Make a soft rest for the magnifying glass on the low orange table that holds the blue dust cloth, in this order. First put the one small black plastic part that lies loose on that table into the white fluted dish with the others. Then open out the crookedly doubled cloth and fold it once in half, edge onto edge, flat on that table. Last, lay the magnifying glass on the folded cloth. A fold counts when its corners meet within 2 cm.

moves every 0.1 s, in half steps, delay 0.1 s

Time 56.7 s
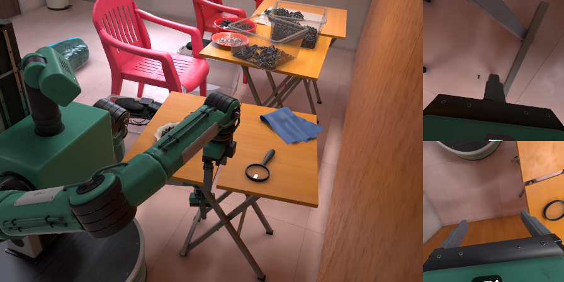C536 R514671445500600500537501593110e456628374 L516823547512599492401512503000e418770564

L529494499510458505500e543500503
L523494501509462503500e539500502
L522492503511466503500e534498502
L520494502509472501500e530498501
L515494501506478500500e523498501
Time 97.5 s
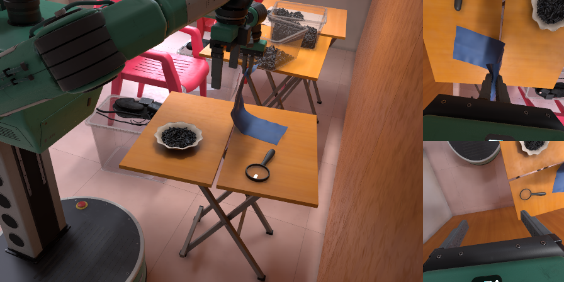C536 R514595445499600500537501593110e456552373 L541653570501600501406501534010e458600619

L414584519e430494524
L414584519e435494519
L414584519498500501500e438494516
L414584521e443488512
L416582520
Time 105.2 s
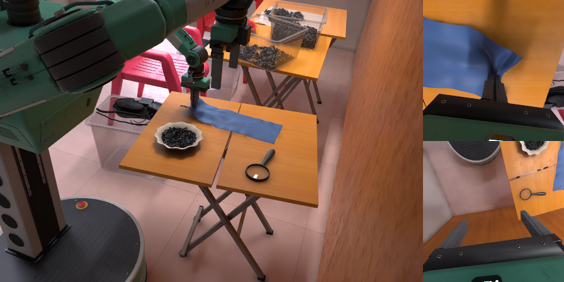C536 R515595445500600500537501593110e456552373 L497700594499600500409499541003e428592625

L512476492
L527450485
L541424478e506508500
L550410474e511512501
L557404469e527516498
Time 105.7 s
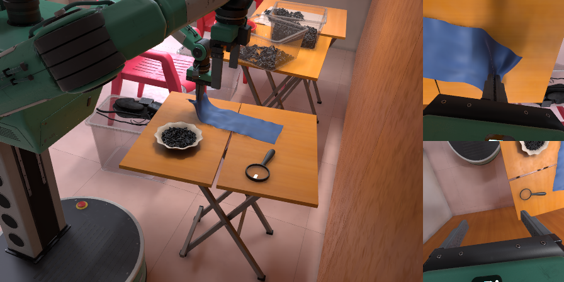C536 R514595445500600500537501593110e456552373 L505687590499600500409499541003e428594625

L561408466e539516498
L568416464
L577424459
L586444454502498499500
L596458451502496499500
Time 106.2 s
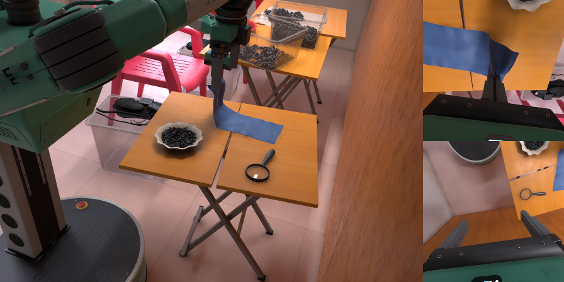C536 R514595445500600500537501593110e456552373 L524666580499600500409499541003e443597623

L599478450499494498500
L599496450499494498500
L593520449499496498500
L588542453
L579562458501498497500
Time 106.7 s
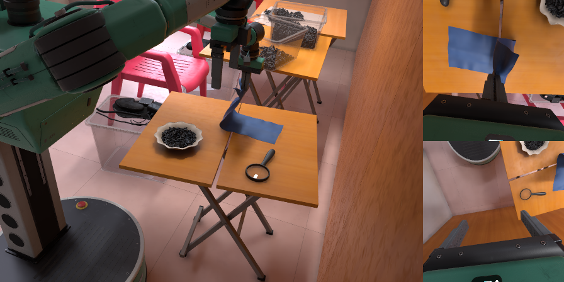C536 R515595445500600500537501593110e456552373 L550668567499600500407500537003e469603614

L570574463
L554566472
L538550482e543512470
L518524490
L505506496
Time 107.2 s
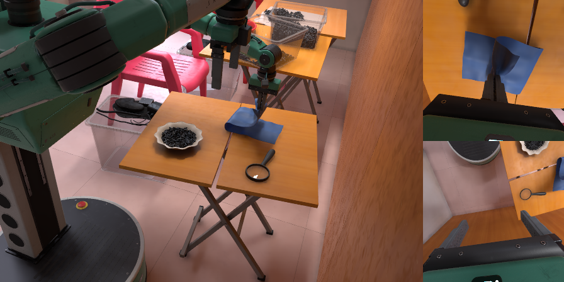C536 R515595445499600500537501593110e456552373 L563683561500600500407500537003e483607605

hold
hold
hold
hold
hold
L503512497
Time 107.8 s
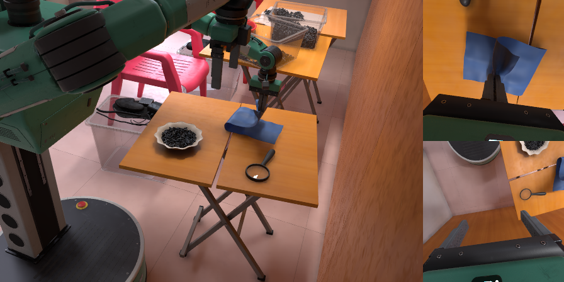C536 R515595445499600500537501593110e456552373 L563683561500600500407500537003e483607605

L506526494500498500500
L508530493
L505520494500498500527
hold
L499494498500500500540
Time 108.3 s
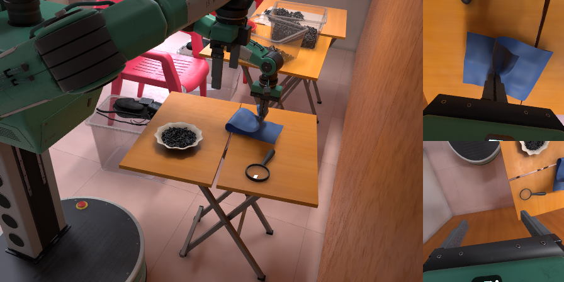C536 R515595445499600500537501593110e456552373 L565689560500600500406500535015e485609603

L501478497500500500520
L505464496
L509442495
L510428493
L510426493
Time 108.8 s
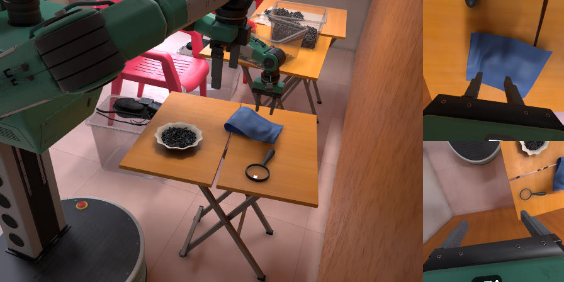C536 R515595445499600500537501593110e456552373 L566680559500600500406500535046e486607603

L506442494
L503464497
hold
hold
hold
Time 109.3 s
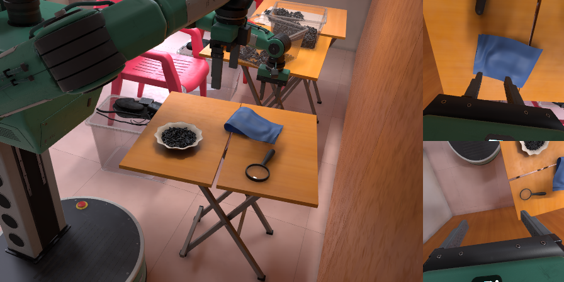C536 R515595445499600500537501593110e456552373 L568670558500600500406500535046e486606603

L493502473499502498540
L486506442499504498540
L479512412500506500540e526504477
L476514397500506500524e536504468
L473516389500506500500
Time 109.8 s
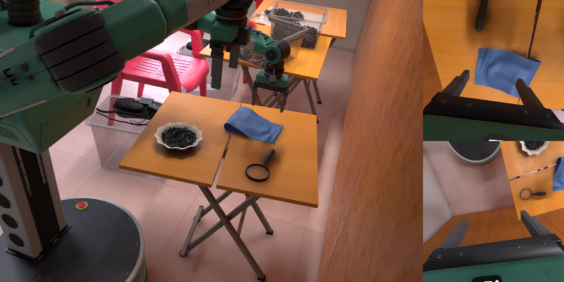C536 R515595445499600500537501593110e456552373 L564673542500600500408500539104e491607599

L473516387500508500500
L473516387500508500500
L473516389500506500500
L473516389500506500500e545512444
L473516389500508500500e547510437
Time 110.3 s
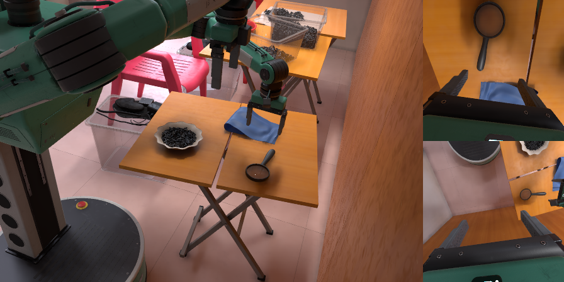C536 R515595445499600500537501593110e456552373 L558678513500600500410500544104e501610586

L473514389499508498500
L474518393500506500500
L480536416500504500500
L486552444498504501500
L492552475
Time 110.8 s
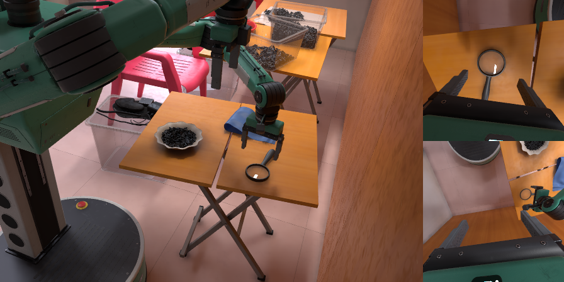C536 R515595445499600500537501593110e456552373 L553686490500600501413500549104e510616571

L495540491
L498520501
L497506499
hold
hold
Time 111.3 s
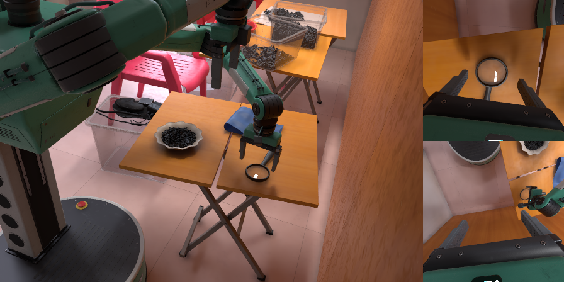C536 R515595445500600500537501593110e456552373 L553692489500600500413500549104e511619570

L503508503
L509518503e505500490
L509532503502500499500e505506488
L506536500
L501534502
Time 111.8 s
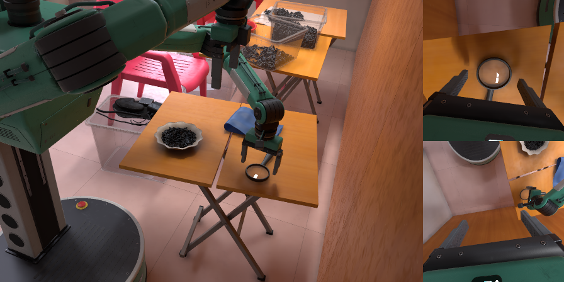C536 R515595445499600500537501593110e456552373 L554698489500600500413500549104e511620568

L498524501499500498460
L498512501499500498460
L497502499500500500460
L497498499500498500490
L497498499500500500490
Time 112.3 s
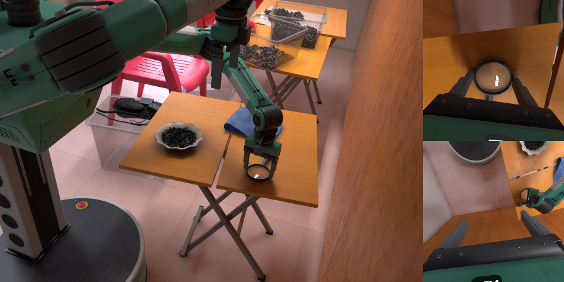C536 R514595445500600500537501593110e456552373 L555702490500600500413500549082e511622568

L498494501500500500490
L498486501
L499472498
L499464498
L499472498
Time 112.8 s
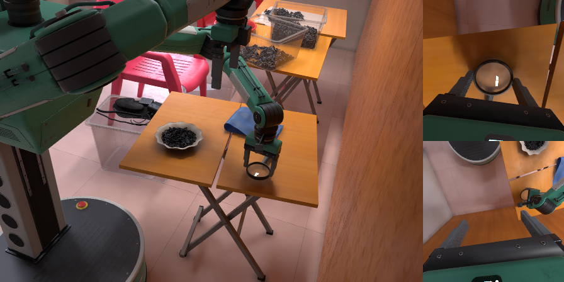C536 R515595445499600500537501593110e456552373 L555697489500600500413500549082e511620569

L498488501
hold
hold
L497460509500504500500
L495428525500512500500
L492436555499530498500
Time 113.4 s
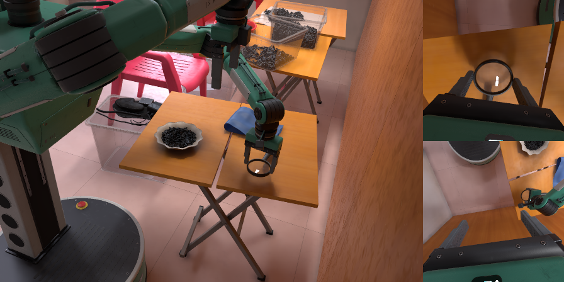C536 R515595445499600500537501593110e456552373 L555692491500600500414500550082e510617572

L489470583500548500500e464474566
L488490602501558502500e457478570
L489494604501560502500e454482567
L489496604502558499500e451486564
L489494604502558499500
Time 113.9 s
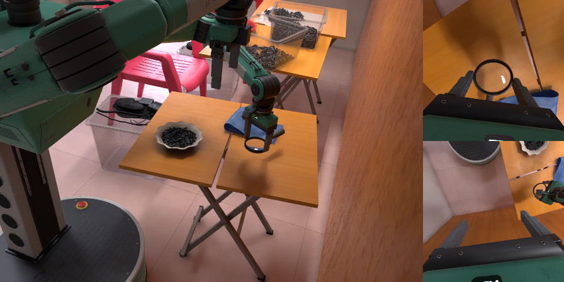C536 R515595445499600500537501593110e456552373 L552686514500600500444500583082e498611590

L488496607500558500500
L488498607500560500500
L487500605500558500500
L489502604502558499500
L489502604502558499500
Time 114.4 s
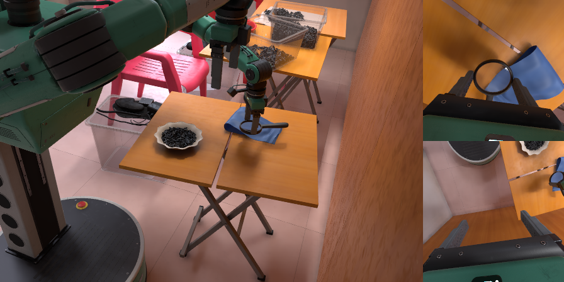C536 R515595445499600500537501593110e456552373 L550686539500600500489500599082e486608603

L489502604500560500500
L489508598500556500500
L489518585502550499500
L494536554502532499500
L497552524
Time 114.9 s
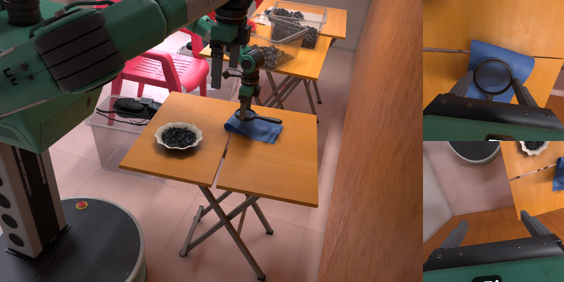C536 R514595445500600500537501593110e456552373 L547690566500600500541500591082e472606612

L497554505
L496544501
L497528499499500498500
L497516499499502498516
L497506499
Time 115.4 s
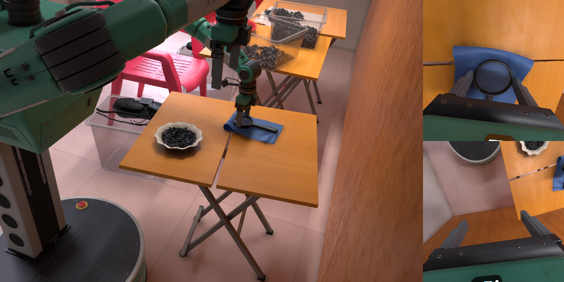C536 R515595445500600500537501593110e456552373 L547701568500600500543500590082e474608611

L497504499500500500500
hold
hold
hold
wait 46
L498474501
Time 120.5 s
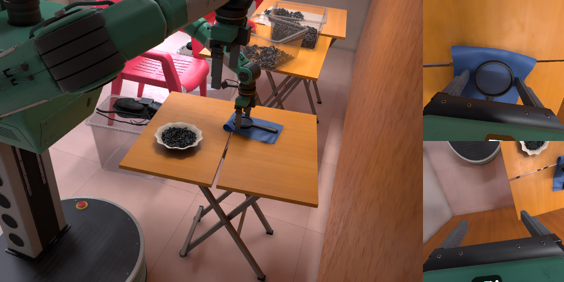C536 R515595445499600500537501593110e456552373 L547702568500600500544500590098e474608611

L498448501
L496424499
L491412497
L481406493
L469408489
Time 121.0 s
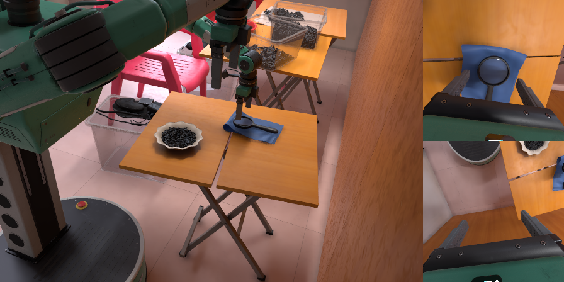C536 R514595445499600500537501593110e456552373 L546686568501600500544500590098e468604614

L460414485
L455420485
L460434487
L469450489
L483474493
